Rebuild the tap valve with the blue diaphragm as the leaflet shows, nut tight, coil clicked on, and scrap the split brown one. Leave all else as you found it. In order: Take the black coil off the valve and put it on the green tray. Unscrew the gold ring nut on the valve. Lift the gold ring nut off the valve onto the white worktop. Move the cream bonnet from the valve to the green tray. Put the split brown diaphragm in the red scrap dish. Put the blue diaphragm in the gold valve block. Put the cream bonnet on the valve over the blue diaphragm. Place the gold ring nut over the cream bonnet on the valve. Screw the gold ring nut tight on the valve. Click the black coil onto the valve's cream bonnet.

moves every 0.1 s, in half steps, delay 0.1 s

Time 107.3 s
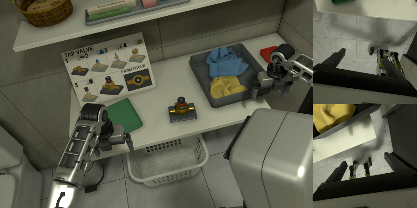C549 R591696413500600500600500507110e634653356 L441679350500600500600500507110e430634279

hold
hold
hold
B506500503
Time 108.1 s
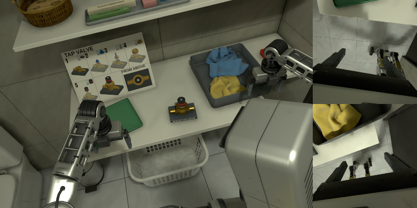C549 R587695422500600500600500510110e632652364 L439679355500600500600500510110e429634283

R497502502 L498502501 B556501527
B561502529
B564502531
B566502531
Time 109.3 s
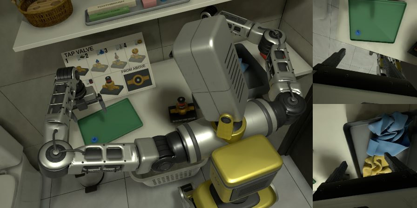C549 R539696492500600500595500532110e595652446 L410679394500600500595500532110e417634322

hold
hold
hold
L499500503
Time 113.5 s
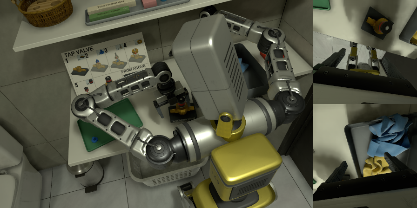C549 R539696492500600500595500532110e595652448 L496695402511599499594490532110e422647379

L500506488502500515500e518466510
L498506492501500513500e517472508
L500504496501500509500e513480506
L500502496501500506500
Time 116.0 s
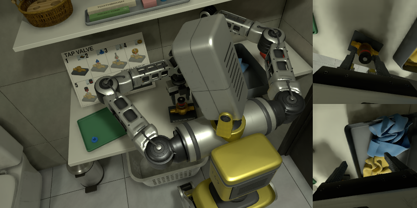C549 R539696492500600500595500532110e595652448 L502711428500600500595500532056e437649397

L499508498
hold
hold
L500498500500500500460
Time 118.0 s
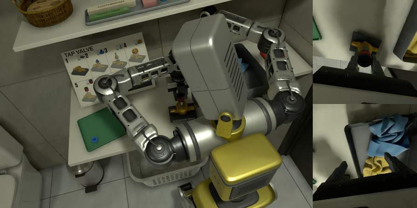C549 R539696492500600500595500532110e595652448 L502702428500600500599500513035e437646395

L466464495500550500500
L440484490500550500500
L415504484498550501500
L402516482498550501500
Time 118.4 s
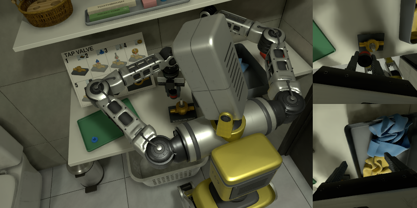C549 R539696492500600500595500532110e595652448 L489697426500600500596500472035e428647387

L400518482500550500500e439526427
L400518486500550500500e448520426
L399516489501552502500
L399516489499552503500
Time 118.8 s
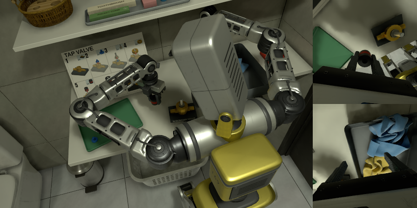C549 R539696492500600500595500532110e595652448 L470700423501600500582499442035e419651375

L401518488501550502500
L402524485500550500500
L404532486500550500500
L427550488499552503500
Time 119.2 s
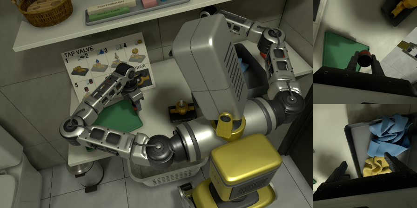C549 R539696492500600500595500532110e595652448 L446706420501600500551500414035e410658357

L453568492499552503500
L478578495500550500500e496522486
L493580500500550500500e499518494
L500568500500550500500
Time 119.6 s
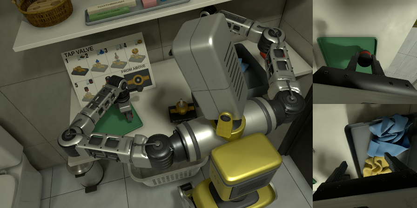C549 R539695492500600500595500532110e595652448 L440720418500600499520499402035e409662353

L503552501500546500500
L502534499502528499500
L501520497
L500508500
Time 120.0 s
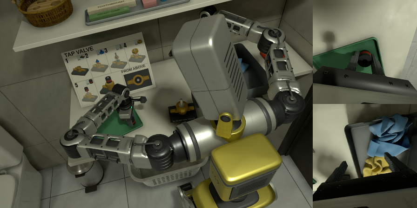C549 R539695492500600500595500532110e595652448 L440730418500600500493500400035e409666353

hold
L500502500500500500500
hold
L500504500500500500521
hold
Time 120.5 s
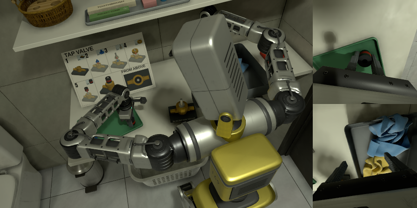C549 R539696492500600500595500532110e595652448 L440731418500600500493500400051e409666354

hold
hold
L500496500500502500500
L499480498500524500500
L499460498500546500500
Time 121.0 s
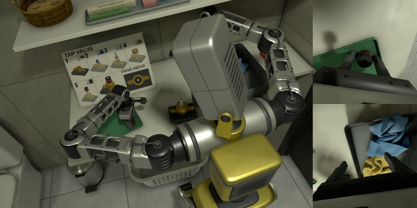C549 R539696492500600500595500532110e595652448 L440731418500600500492500400056e409666354

L500434500500556500500
L504412502500558500500
L522404505500558500500e505464516
L546408507500558500518
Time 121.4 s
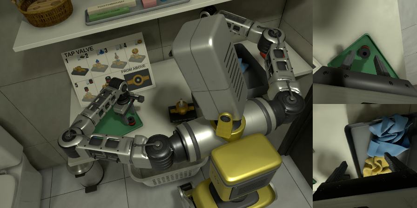C549 R539696492500600500595500532110e595652448 L440717418500600500455500410056e409663353

L575434511500558500500
L594464515498558501500
L605482518498558501500
L609486517500558500500e533482576
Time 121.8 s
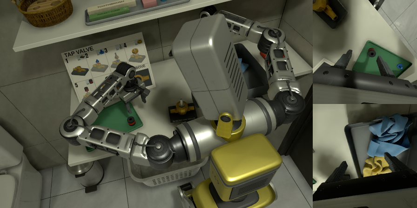C549 R539696492500600500595500532110e595652448 L454703421500600500421500438074e412656363

L609488513502556499500e539482575
L606486512500556500500e547482577
L607486514499558498500e554486577
L607486517499558498500e563486576
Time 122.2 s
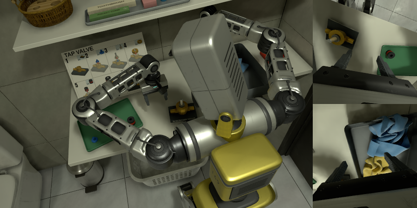C549 R539695492500600500595500532110e595652448 L478700424499600500403499477074e421652380

L599490516500558500500
L585500516502556499500
L553516510501556497500
L522528505499554498500
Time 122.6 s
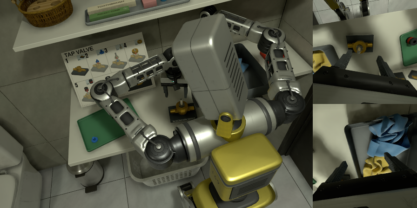C549 R539696492500600500595500532110e595652448 L499698427499600500402499520074e435651395

L504522502500534500500
hold
L500500500
hold
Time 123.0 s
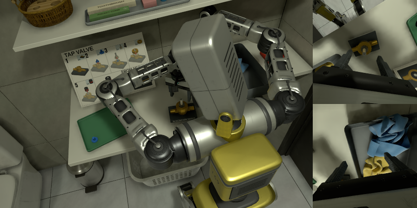C549 R539696492500600500595500532110e595652448 L502702428500600500410500545074e437654397

L500502500
L500516500
L501532497
L501550497e498520501
L502560499e496526500
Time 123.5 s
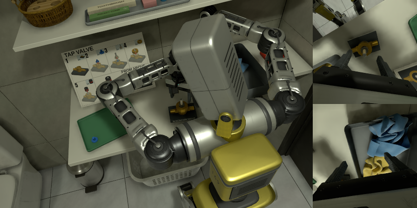C549 R539696492500600500595500532110e595652448 L502705427500600500410500544074e437656397

L500558500e496528500
L500548500e498526501
L500532500e497514499
L500516500
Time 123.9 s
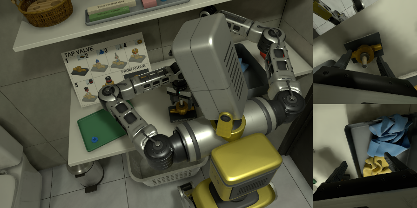C549 R539696492500600500595500532110e595652448 L502718427500600500410500544074e436662398

hold
hold
L500500500502500499460
L500500500500500500460
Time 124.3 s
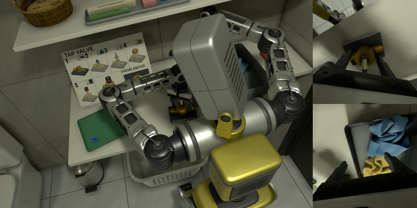C549 R539696492500600500595500532110e595652448 L502719427500600500410500544074e436662398

L500500500500500500460
L500500500500500500490
L498500501500500500490
L498500501500500500490
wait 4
L500500500500454500500
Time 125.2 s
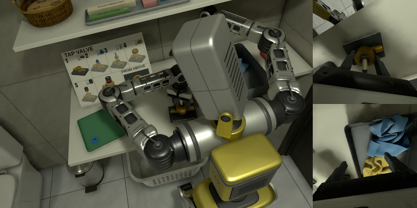C549 R539696492500600500595500532110e595652448 L502719427500600500410500544055e436662398

L500500500500408500500
L498500501500390500500
L498500501500390500500e496494498
L498500501500390500500
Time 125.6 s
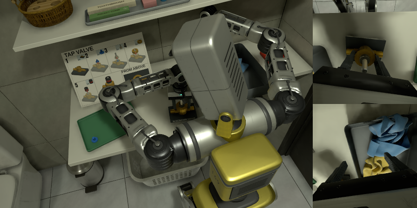C549 R539696492500600500595500532110e595652448 L502719427500600500402500482055e436662398

L498500501500390500500
L498498501500388500500
L497498502500388500500e499492498
L497498502500388500500
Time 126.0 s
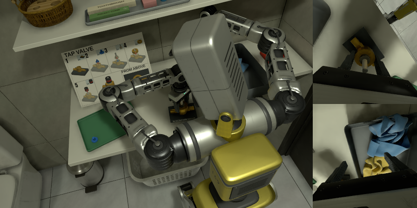C549 R539696492500600500595500532110e595652448 L502719427500600500446500416055e437661398

L497498502500388500500
L496498500500390500500
L496498500500390500500
L496498500500388500500e499490498
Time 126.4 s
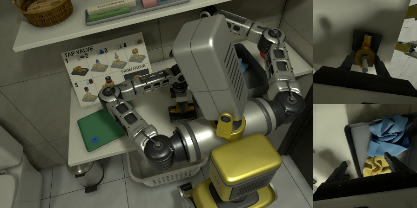C549 R539696492500600500595500532110e595652448 L502719428501600500515500401055e436661398

L496498500498388501500
L497498499498388501500
L497498499498390501500
L497498499500390500500
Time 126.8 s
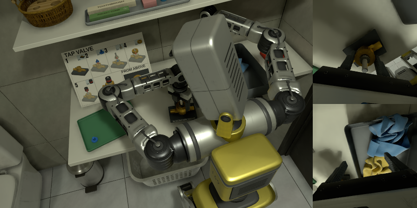C549 R539696492500600500595500532110e595652448 L502719428500600500583500445055e436660398

L496498498500388500500e499492498
L499498498500388500500
L499498498500390500500
L499496498499390498500
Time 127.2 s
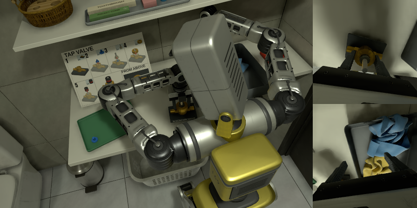C549 R539696492500600500595500532110e595652448 L502719428500600501594500534055e437660398

L499496498499390498500e499492498
L499498498500388500500
L499498498500396500500
L500498500500436500500
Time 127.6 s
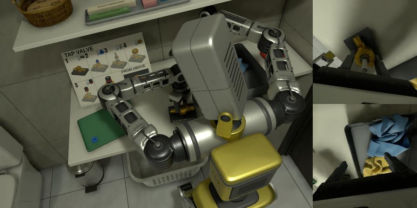C549 R539696492500600500595500532110e595652448 L502719428500600500540500592055e436659397

L500498500500476500500
hold
hold
L500498500500500500514
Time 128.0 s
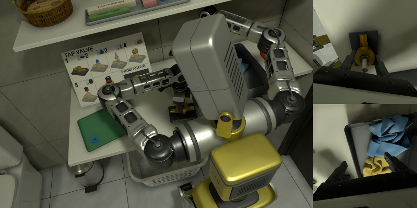C549 R539696492500600500595500532110e595652448 L502719428500600500521500598055e436659397

L502498499500500500511
hold
hold
L500502500500508500500
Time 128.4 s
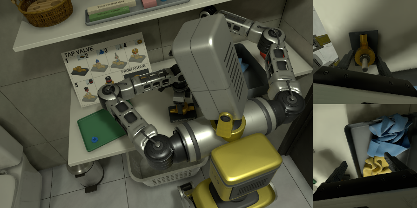C549 R539696492500600500595500532110e595652448 L502719428500600500521500598066e436659398

L500502500500546500500
L500500500500588500500e500500500
L500500500500608500500
L500500500500610500500
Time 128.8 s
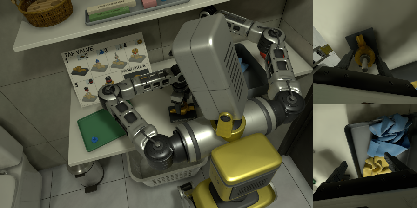C549 R539696492500600500595500532110e595652448 L502719428500600500561500580066e436659398

L500500500500610500500e500502500
L500500500500610500500
L500500500500610500500
L500500500500612500500e500502500
